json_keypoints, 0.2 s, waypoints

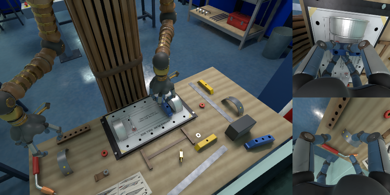R 296 -522 153, 0 0 -100, 98 -18 0, 95, tips 0 -57 179, 57 0 178, 1 58 178, -57 0 179. L 323 107 86, 2 2 -100, 64 77 3, 27, tips 0 24 176, 23 6 176, -3 -23 176, -21 -8 175. Base. Camera 839 -232 813, -60 28 -75, 48 87 -6
{"right": {"points": [296.1, -522.1, 273.3, 239.5, -511.7, 153.3, 352.4, -532.1, 153.2], "thumb": [0.0, -56.7, 178.9], "index": [56.9, 0.1, 178.4], "middle": [0.5, 57.7, 178.4], "ring": [-57.3, -0.5, 178.8]}, "left": {"points": [320.8, 104.7, 206.2, 337.9, 125.4, 86.9, 307.6, 89.2, 85.6], "thumb": [0.0, 24.3, 176.0], "index": [22.9, 5.5, 176.4], "middle": [-3.4, -22.5, 176.4], "ring": [-20.5, -8.0, 175.3]}, "base": [0.0, 0.0, 0.000]}

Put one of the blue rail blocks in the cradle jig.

{"right": {"points": [296.3, -522.2, 273.2, 239.7, -511.8, 153.3, 352.5, -532.2, 153.1], "index": [56.8, 0.2, 178.5], "middle": [0.4, 58.0, 178.5], "ring": [-57.0, -0.3, 178.6]}, "left": {"points": [322.9, 104.2, 201.0, 334.6, 119.0, 81.4, 313.9, 94.3, 80.6], "thumb": [-1.0, 9.4, 168.0], "index": [1.9, -8.5, 164.4], "middle": [3.4, -1.4, 164.3], "ring": [2.5, 7.9, 161.3]}}
